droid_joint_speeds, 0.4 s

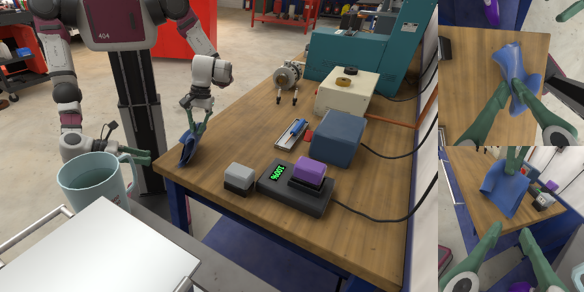R joints 28 -1 42 -107 75 -120, 458 54 935, 1 93 -37, 97 8 21, 34. L joints 17 31 107 -138 110 -9, 404 231 983, 13 -15 -98, -45 -89 7, 4. Torso joints 875. Camera 1132 157 1453, -79 16 -59, 20 98 0

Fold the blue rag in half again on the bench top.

[0.00, 0.00, 0.00, 0.00, 0.00, 0.00, 0.66, 0.11, 0.29, 0.17, 0.45, 0.02, 0.28, 0.94, 0.000]
